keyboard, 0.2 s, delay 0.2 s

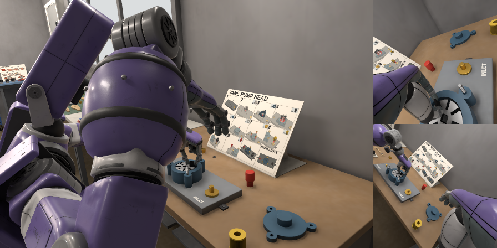R -3 193 475, 0 100 -1, 59 1 81, 96, tips 16 -32 111, 21 125 112, 4 125 113, -13 126 109. L -10 426 914, -1 100 1, -98 -2 18, 6, tips 15 -31 124, 16 -60 125, 7 -45 62, -10 -43 55. Base. Camera 517, -2 30 95, 100 7 0

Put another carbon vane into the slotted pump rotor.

L> f1 x4 thumb -2 13 3 index -2 -12 4
